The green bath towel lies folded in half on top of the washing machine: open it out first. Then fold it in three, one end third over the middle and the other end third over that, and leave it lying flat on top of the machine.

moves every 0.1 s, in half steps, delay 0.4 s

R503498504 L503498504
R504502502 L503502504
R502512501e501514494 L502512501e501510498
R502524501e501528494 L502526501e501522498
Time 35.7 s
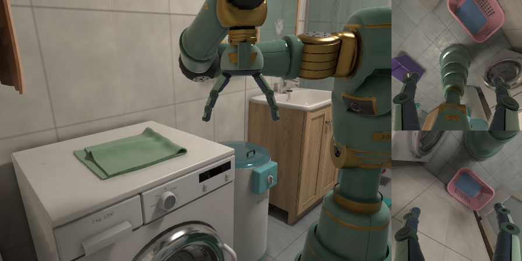C518 R517525345500600500600500493083t500451596i500549597e503508401 L605522331500600500400500507083t500550596i500451597e661506341

R501536503e500538496 L502538501e502534496
R503546504e498542499 L504546502e502542496
R503550504e498544499 L503550504e503546495
R504546502e500544496 L503546504e501544494
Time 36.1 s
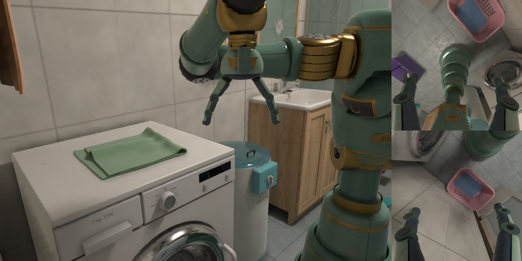C518 R517527345500600500600500493083t500450596i500549597e503509401 L605524331500600500400500507083t500550596i500451597e662506341

R504544502e501546494 L504544502e501546494
R502542501e499548493 L502544501e498546495
R501542503e501546494 L502542501e498544495
R503538504e500540496 L503538504e500538496
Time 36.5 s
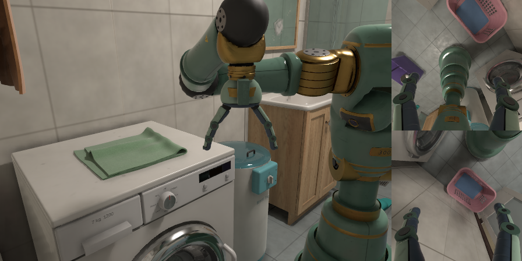C518 R517538345500600500600500493083t500450596i500549597e503518402 L605535331500600500400500507083t500550596i500451597e662515340

R503530504e500532496 L503532504e500532496
R502526501e499530493 L504526502e498530495
R502534501e499538493 L502534501e498536495
R503538504e499542493 L501538503e499540493
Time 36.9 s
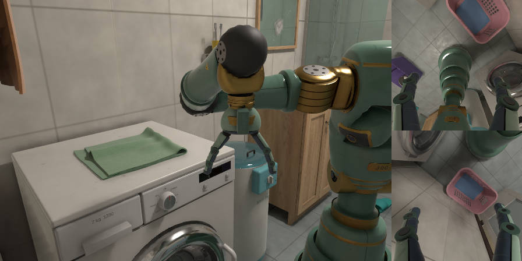C518 R517547345500600500600500493083t500450596i500549597e502528402 L605544331500600500400500507083t500550596i500451597e662525339

R503540504e498544495 L503540504e499542493
R503542504e499546493 L503542504e499546493
R503538504e499548493 L503540504e499544493
R501530503e501546489 L501530503e497538492
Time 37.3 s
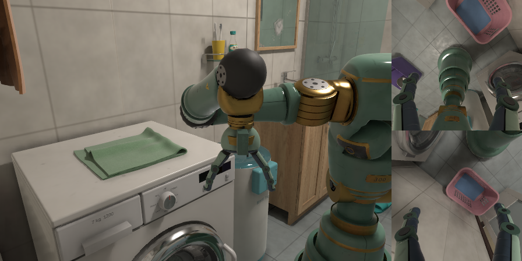C518 R517556345500600500600500493083t500450596i500549597e502537402 L605553331500600500400500507083t500550596i500451597e663534338

R501518503e500532491 L503518504e498524495
hold
hold
hold
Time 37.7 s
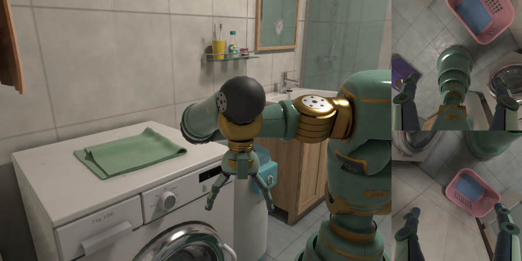C518 R517563345500600500600500493083t500450596i500549597e502545401 L605561331500600500400500507083t500550596i500451597e663541337

L502500501
hold
hold
R502500501497500501500
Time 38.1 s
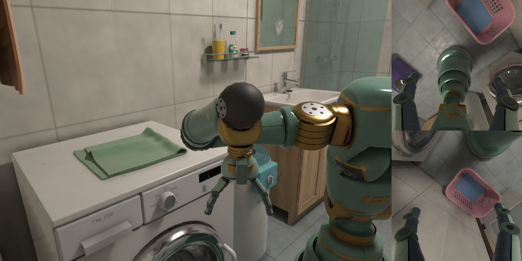C518 R517565345500600500600500493083t500450596i500549597e502549401 L605562332500600500400500507083t500550596i500451597e663544336

R498502495495504502500
R493504488489506504500
R486506478484508506500
R481508471479510507500
R473510465474512512500
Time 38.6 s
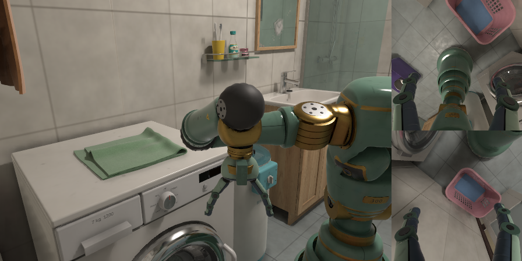C518 R517565345500600499600500493083t500450596i500549597e502549401 L605562332500600500400500507083t500550596i500451597e663544336

R464510459468512516500
R455506454465512518500
R447502453460510523500
R442496450456508528500
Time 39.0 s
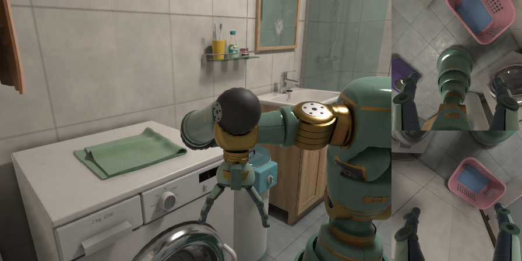C518 R512567339495599486599503486083t500450596i500549597e502549402 L605562332500600500400500507083t500550596i500451597e663544336

R438488453453504533500
R438480454453498537500
R438472459452490544500
R445466462454482549500
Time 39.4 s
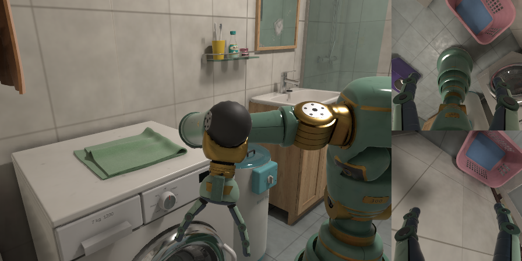C518 R502568328478589461596513476083t500450596i500549597e501548405 L605562332500600500400500507083t500550596i500451597e663544336

R457462468457474553500
R473462474462466555500
R491468482470458559500
R506476492478450560500
